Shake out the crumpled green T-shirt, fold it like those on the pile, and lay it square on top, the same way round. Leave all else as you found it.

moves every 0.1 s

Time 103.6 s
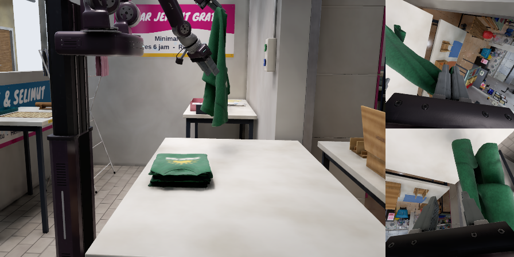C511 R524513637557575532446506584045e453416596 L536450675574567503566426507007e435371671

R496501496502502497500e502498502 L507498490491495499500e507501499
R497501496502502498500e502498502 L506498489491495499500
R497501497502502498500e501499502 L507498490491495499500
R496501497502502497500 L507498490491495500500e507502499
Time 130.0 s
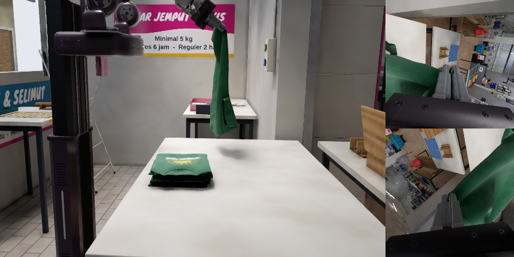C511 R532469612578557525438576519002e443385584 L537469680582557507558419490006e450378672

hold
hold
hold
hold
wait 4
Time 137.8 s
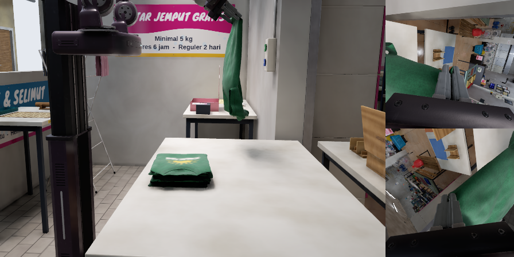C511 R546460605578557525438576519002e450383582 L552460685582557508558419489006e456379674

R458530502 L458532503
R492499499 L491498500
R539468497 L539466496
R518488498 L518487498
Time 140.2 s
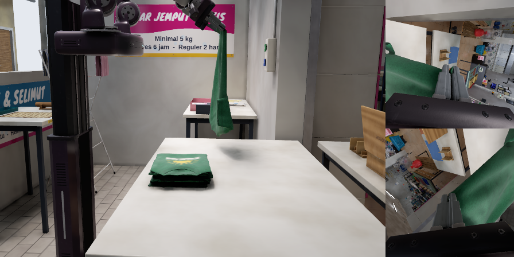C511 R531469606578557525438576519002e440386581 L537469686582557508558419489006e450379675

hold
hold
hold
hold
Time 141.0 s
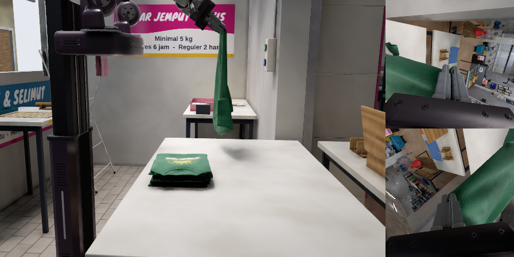C511 R531469606578557525438576519002e440386581 L537469686582557508558419489006e450379675

hold
hold
hold
hold
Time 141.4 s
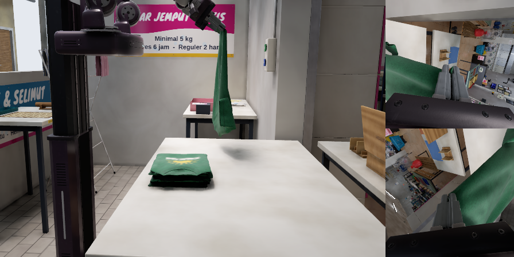C511 R531469606578557525438576519002e440386581 L537469686582557508558419489006e450379675

hold
hold
hold
hold
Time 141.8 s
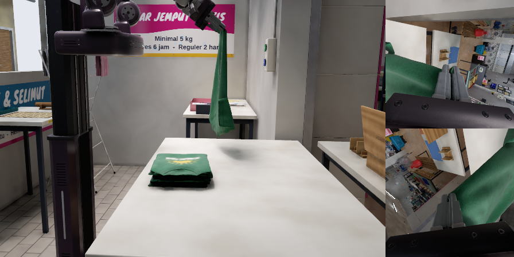C511 R531469606578557525438576519002e440386581 L537469686582557508558419489006e450379675

hold
hold
hold
hold
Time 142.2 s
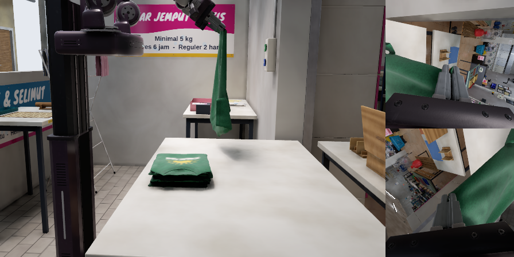C511 R531469606578557525438576519002e440386581 L537469686582557508558419489006e450379675

hold
hold
hold
hold
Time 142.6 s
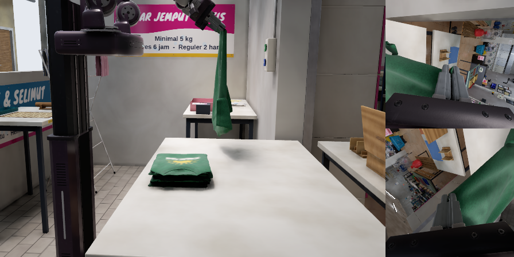C511 R531469606578557525438576519002e440386581 L537469686582557508558419489006e450379675

hold
hold
hold
hold
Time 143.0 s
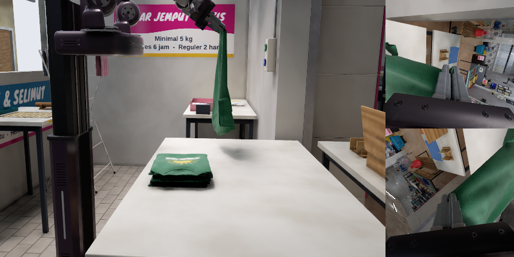C511 R531469606578557525438576519002e440386581 L537469686582557508558419489006e450379675

hold
hold
hold
hold
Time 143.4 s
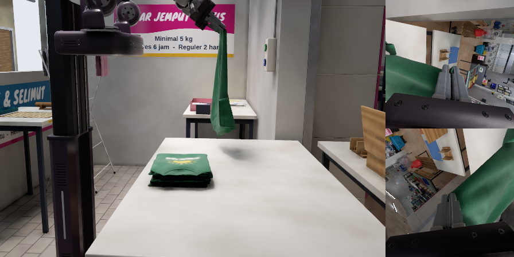C511 R531469606578557525438576519002e440386581 L537469686582557508558419489006e450379675

hold
hold
hold
hold
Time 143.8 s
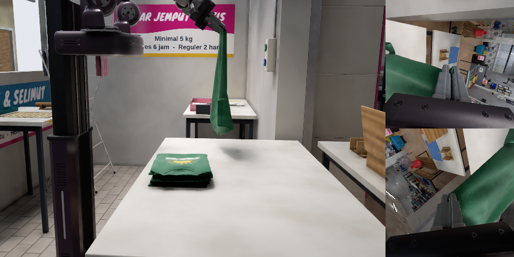C511 R531469606578557525438576519002e440386581 L537469686582557508558419489006e450379675

hold
hold
hold
hold
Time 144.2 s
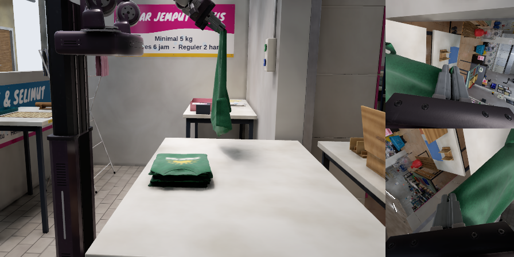C511 R531469606578557525438576519002e440386581 L537469686582557508558419489006e450379675

hold
hold
hold
hold
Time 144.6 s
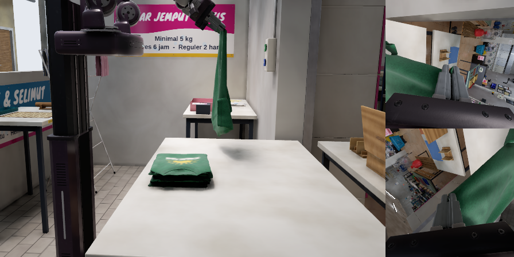C511 R531469606578557525438576519002e440386581 L537469686582557508558419489006e450379675

hold
hold
hold
hold
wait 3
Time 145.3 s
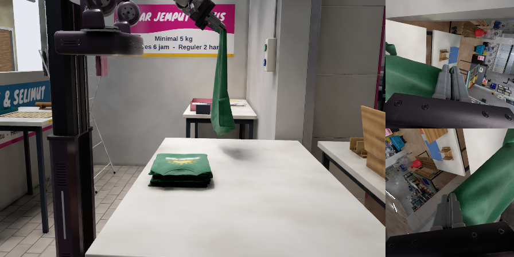C511 R531469606578557525438576519002e440386581 L537469686582557508558419489006e450379675

hold
hold
hold
hold
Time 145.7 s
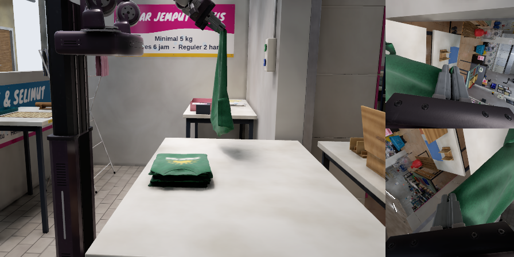C511 R531469606578557525438576519002e440386581 L537469686582557508558419489006e450379675

hold
hold
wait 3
B493500500
B479500500
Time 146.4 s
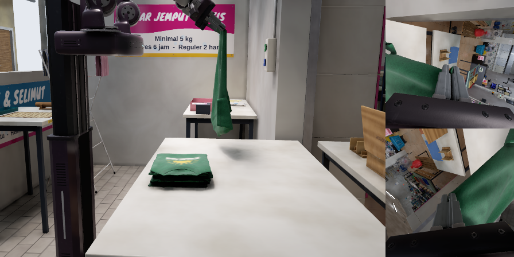C511 R531470606578557525438576519002e439386581 L537469686581557508558419489006e449379675

B463500501
B451500501
B444499501
B443499501
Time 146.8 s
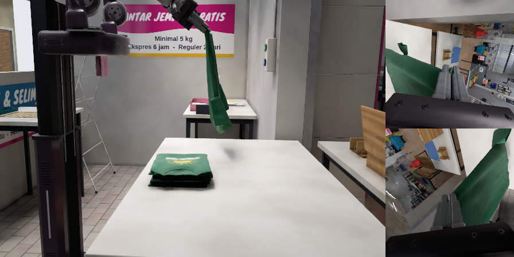C511 R515469607578557525438576519002e419385582 L520469688582557508558419489006e429378676

B448500501
B459500501
B473500501
hold
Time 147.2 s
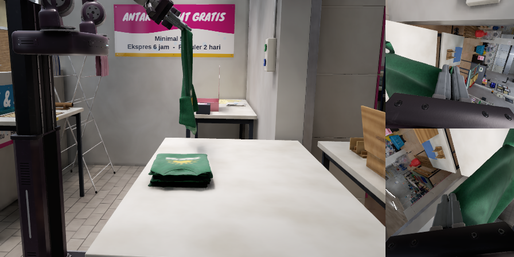C511 R492469609578557526439577519002e403386583 L497468690582557508557419490006e413379677

hold
hold
hold
hold
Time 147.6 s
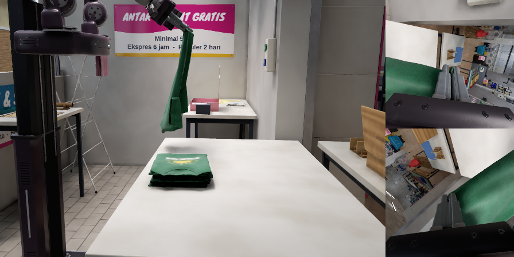C511 R494470609578557526438576519002e403386583 L500469689581558508558419490006e412379677

hold
hold
hold
hold
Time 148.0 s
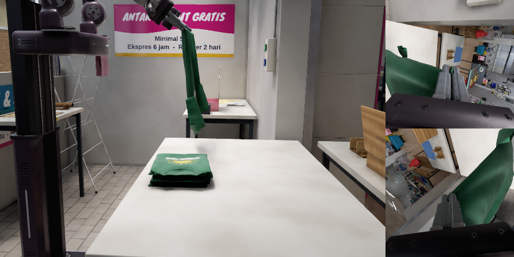C511 R493469609578557526438576519002e403386583 L498469690582557508558419490006e412379677

hold
hold
hold
hold
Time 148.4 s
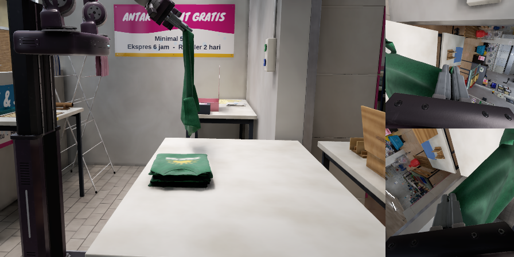C511 R494469609578557526438576519002e403386583 L499469690582557508558419490006e412379677

hold
hold
hold
hold
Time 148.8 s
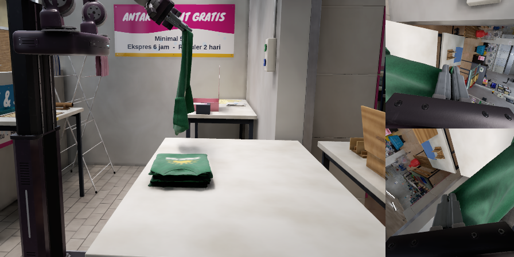C511 R493469609578557526438576519002e403386583 L499469690582557508558419490006e412379677

hold
hold
hold
hold
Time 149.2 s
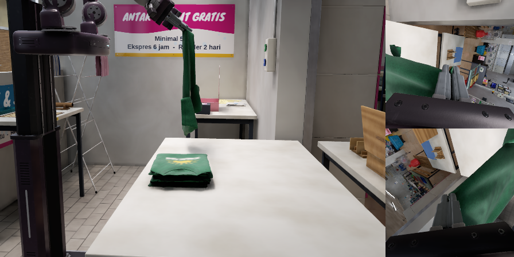C511 R493469609578557526438576519002e403386583 L499469690582557508558419490006e412379677

hold
hold
hold
hold
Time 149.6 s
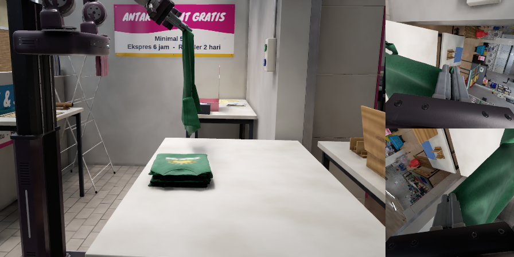C511 R493469609578557526438576519002e403386583 L499469690582557508558419490006e412379677

hold
hold
hold
hold
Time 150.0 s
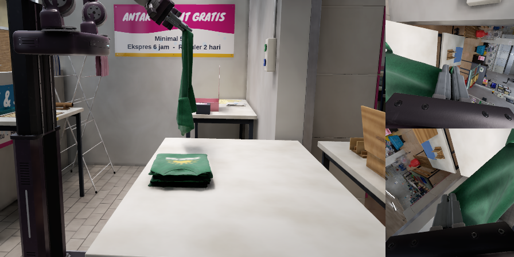C511 R493469609578557526438576519002e403386583 L499469690582557508558419490006e412379677

hold
hold
hold
hold
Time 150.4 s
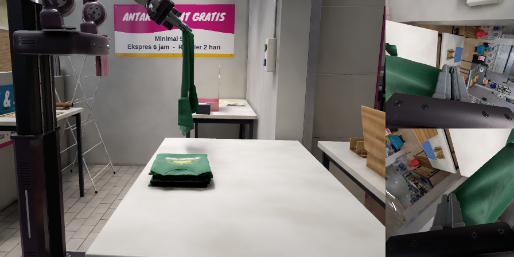C511 R493469609578557526438576519002e403386583 L499469690582557508558419490006e412379677

hold
hold
hold
hold
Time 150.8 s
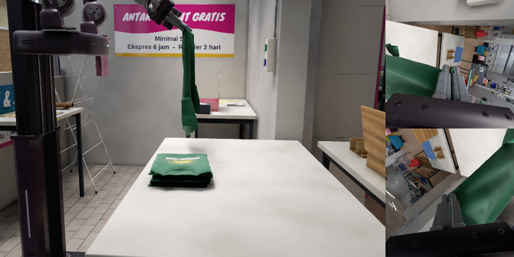C511 R493469609578557526438576519002e403386583 L499469690582557508558419490006e412379677

hold
hold
hold
hold
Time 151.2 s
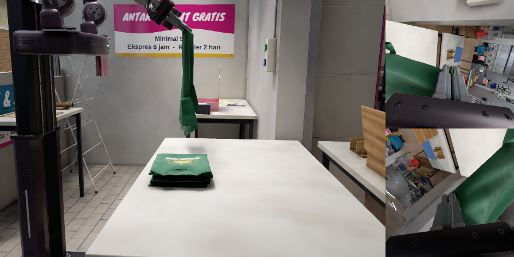C511 R493469609578557526438576519002e403386583 L499469690582557508558419490006e412379677

hold
hold
hold
hold
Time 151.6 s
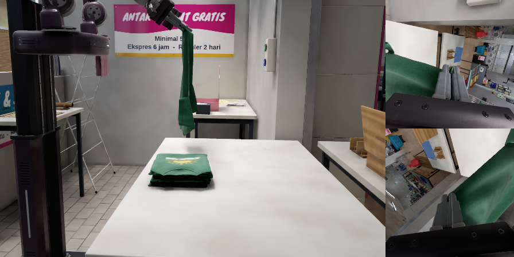C511 R493469609578557526438576519002e403386583 L499469690582557508558419490006e412379677

hold
hold
hold
hold
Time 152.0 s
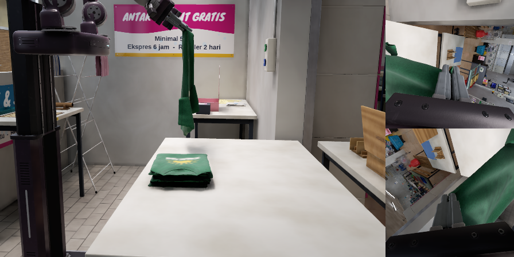C511 R493469609578557526438576519002e403386583 L499469690582557508558419490006e412379677

hold
hold
hold
hold
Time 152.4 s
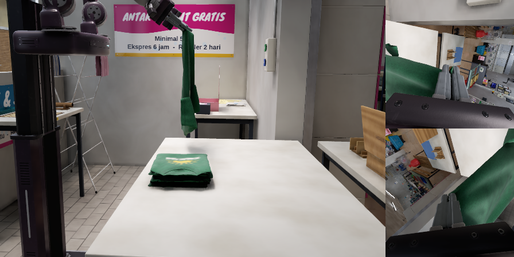C511 R493469609578557526438576519002e403386583 L499469690582557508558419490006e412379677

hold
hold
hold
hold
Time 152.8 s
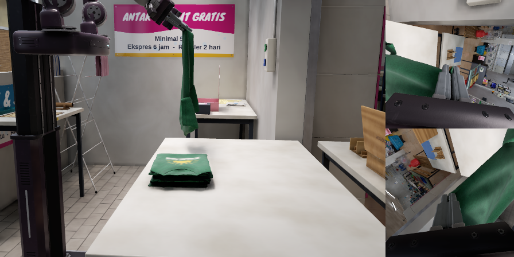C511 R493469609578557526438576519002e403386583 L499469690582557508558419490006e412379677

hold
hold
hold
hold
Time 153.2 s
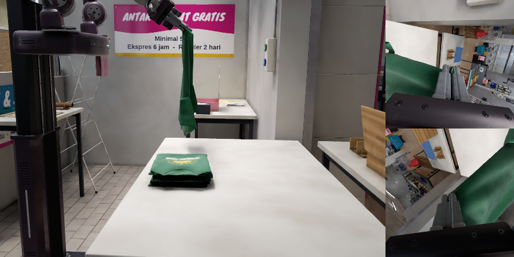C511 R493469609578557526438576519002e403386583 L499469690582557508558419490006e412379677

hold
hold
hold
hold
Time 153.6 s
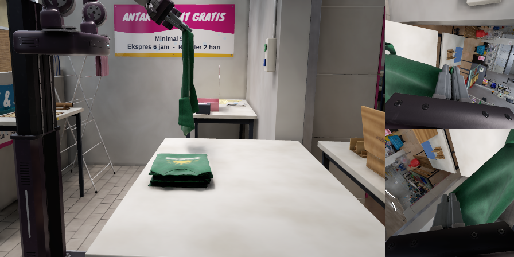C511 R493469609578557526438576519002e403386583 L499469690582557508558419490006e412379677

hold
hold
R496501500499500502500 L496500500500500502500
R493503500499500504500 L493502500500500504500
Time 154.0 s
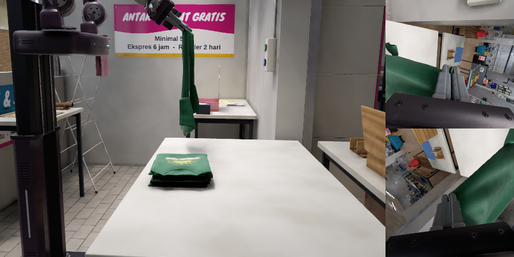C511 R493470609577558525437576518002e402386583 L498469690581558508559420490006e412378677

R489504499498500505500e500494501 L490505499500500506500e497499500
R487506499498500507500e501492501 L487506499500500507500e497499499
R486507500498500508500 L486507500500500508500
R486507500497500509500 L486507500500499509500
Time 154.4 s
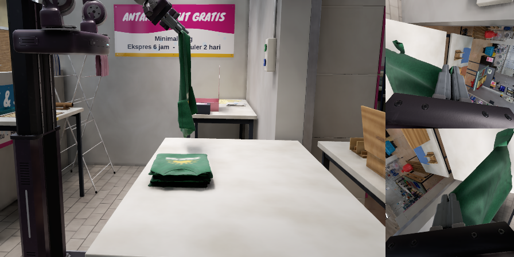C511 R489472609573564524432571517002e402383584 L494471689576564508565425490006e410377677

R485507499497499509500 L486507499500499510500
R485507499497499509500 L486507499500500509500
R486507500498500509500 L486507500500500509500
R486507500498500509500 L486507500500500509500
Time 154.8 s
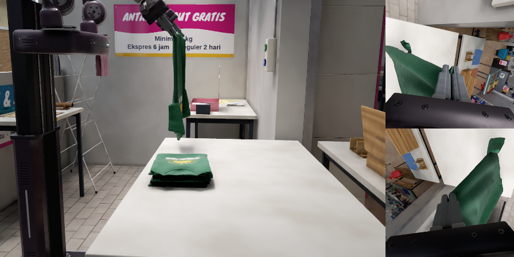C511 R483475609563575521422561514002e402381584 L488475689566575508575435490006e409376677

R486507500497500508500 L486507499500500509500
R486507500497500508500 L486508499500500509500
R486506500497500508500 L486507499500499509500
R485506500498500509500 L486507500500500509500
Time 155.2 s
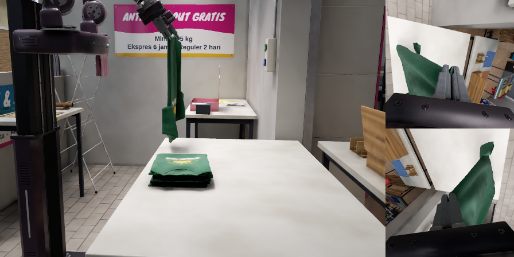C511 R477478609553583518415552512002e404378585 L483479689555583508583445491006e408375677

R487505500498500509500 L487505500500500509500
R487507500498500509500 L488506500499499509500
R488508501498500507500 L490506500499500507500
R490506500499499505500 L491505499500500505500
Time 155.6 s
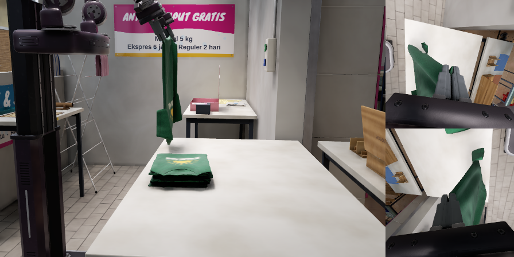C511 R472481609544589514410543511002e408374587 L478481689545589509589455491006e411373677

R493502500500499503500 L494502499500500503500
hold
L498499499
hold
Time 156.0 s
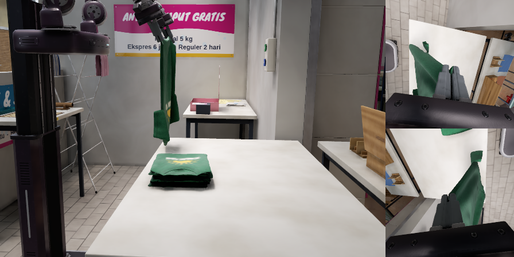C511 R471482609542590514409541510002e409374588 L477482689543590509590458491006e411373677

hold
hold
hold
R499500499
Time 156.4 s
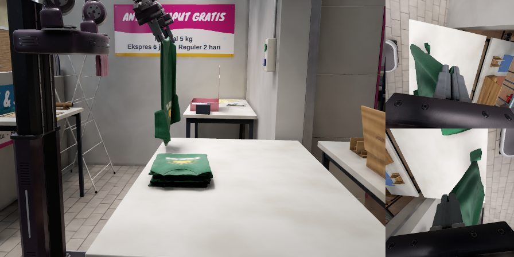C511 R471482609542590514409541510002e409374588 L477482689543590509590458491006e411373677

R500500499
hold
hold
hold
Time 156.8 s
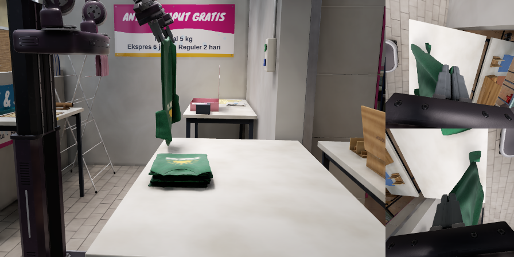C511 R471482609542590514409541510002e409374588 L477482689543590509590458491006e412373677

hold
hold
hold
hold
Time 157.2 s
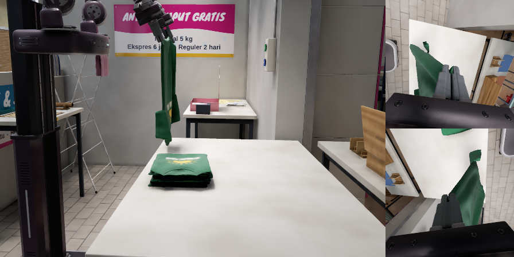C511 R471482609542590514409541510002e409374588 L477482689543590509590458491006e412373677

hold
hold
hold
hold
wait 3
